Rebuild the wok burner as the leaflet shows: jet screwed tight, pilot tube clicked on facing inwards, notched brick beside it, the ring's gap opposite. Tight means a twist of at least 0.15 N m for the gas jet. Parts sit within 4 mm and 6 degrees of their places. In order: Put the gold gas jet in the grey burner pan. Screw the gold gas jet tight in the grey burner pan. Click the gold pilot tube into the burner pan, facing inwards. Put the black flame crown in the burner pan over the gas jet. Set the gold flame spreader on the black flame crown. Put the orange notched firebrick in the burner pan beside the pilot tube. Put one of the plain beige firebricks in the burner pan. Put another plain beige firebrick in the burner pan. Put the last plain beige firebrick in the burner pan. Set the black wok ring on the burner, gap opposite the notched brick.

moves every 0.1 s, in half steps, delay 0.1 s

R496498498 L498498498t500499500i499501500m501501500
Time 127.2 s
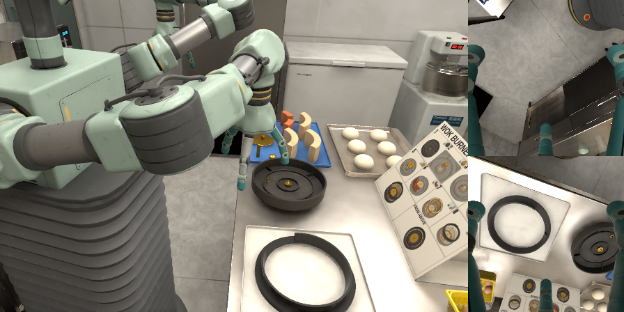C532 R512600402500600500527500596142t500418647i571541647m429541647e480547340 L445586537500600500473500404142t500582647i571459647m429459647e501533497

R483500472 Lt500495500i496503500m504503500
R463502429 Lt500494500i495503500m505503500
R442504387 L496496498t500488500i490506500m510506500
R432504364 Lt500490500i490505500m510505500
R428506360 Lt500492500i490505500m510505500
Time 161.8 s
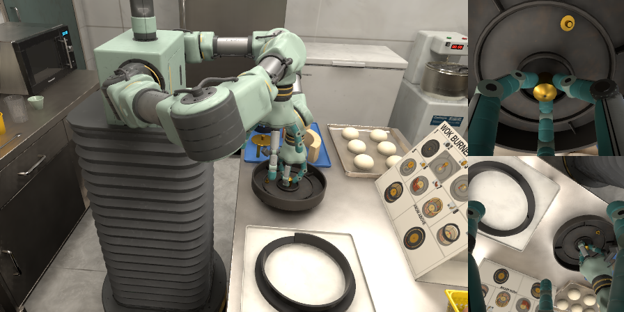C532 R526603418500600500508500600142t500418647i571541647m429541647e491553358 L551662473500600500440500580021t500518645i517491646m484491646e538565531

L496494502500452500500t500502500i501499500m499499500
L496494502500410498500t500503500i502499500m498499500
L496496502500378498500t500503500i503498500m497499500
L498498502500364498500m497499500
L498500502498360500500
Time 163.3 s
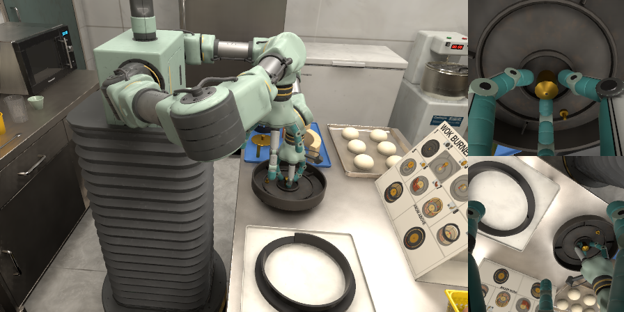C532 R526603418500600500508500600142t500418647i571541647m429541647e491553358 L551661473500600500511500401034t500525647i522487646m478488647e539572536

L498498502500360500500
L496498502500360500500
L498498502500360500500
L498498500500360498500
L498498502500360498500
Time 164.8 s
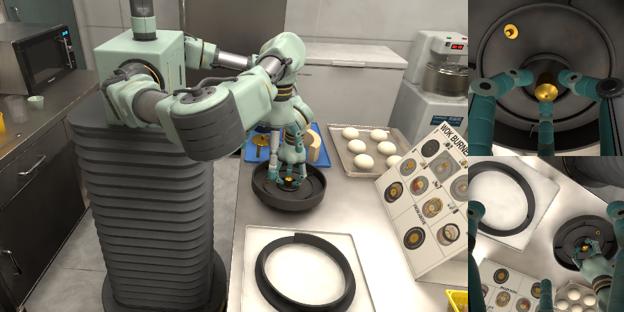C532 R526603418500600500508500600142t500418647i571541647m429541647e491553358 L551661473500600500501500600034t500525647i522487646m478488647e537592541

L498498502500408498500t500488500i490506500m511506500
Lt500488500
L496498502500492500500t500499499i499501499m502501498
L496498502500514500500t500498497i494503496m507505495
L496500502500554500500t500493495i488506493m512509492
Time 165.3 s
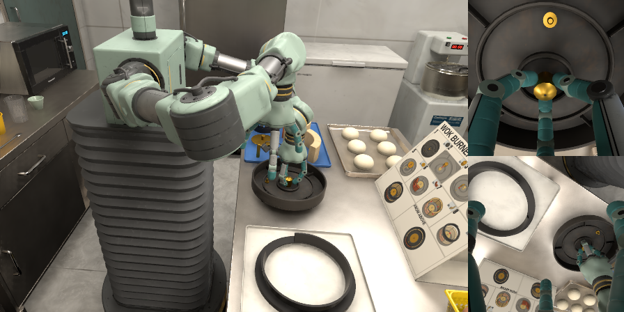C532 R526603418500600500508500600142t500418647i571541647m429541647e491553358 L551661473500600500464500593023t500518646i517490647m483489647e536595542

L498498502500592500500i488506493m514509492
L498496502500624500500t500492496i488507493m515508492
L498496502500636500500t500495498i493505497m511504495
L498496502500638500500i493505496m512504494
L498496502500638500500t500493497i492506496m514505494
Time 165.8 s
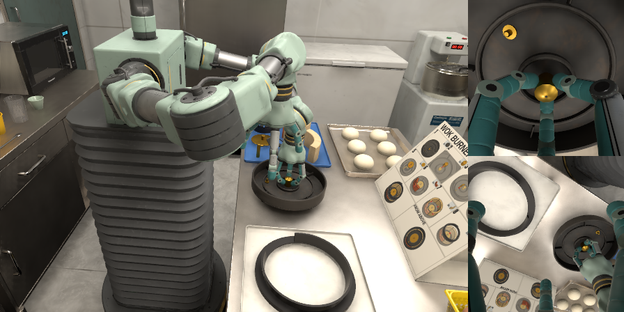C532 R526603418500600500508500600142t500418647i571541647m429541647e491553358 L551662473501600500532500595021t500517646i516491646m482491646e537591541

L496496502500638502500t500492496i490507494m515506493
L496496502500640502500t500491496i489507494m516507492
L496496502500640500500i489506494
L496496502500640500500
L496496502500640500500
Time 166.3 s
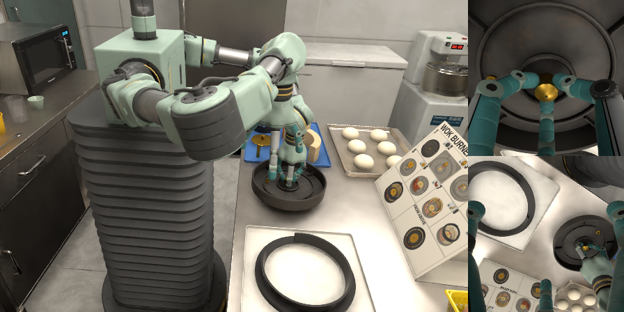C532 R526603418500600500508500600142t500418647i571541647m429541647e491553358 L551662473500600500599500515021t500518646i516491645m483491646e538582540

L496496502502638500500
L494496503502638500500
L494496503502638500500
L494496503500640502500m515505493
L494496503500640502500
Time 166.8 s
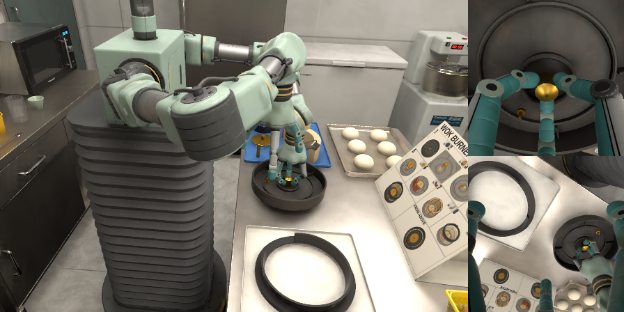C532 R526603418500600500508500600142t500418647i571541647m429541647e491553358 L551662473501600500573500432021t500518646i516492645m483492646e539577538

L494496503500640502500
L494496505500638500500
L494496505500638500500
L494496505502638500500
L494496505502640500500
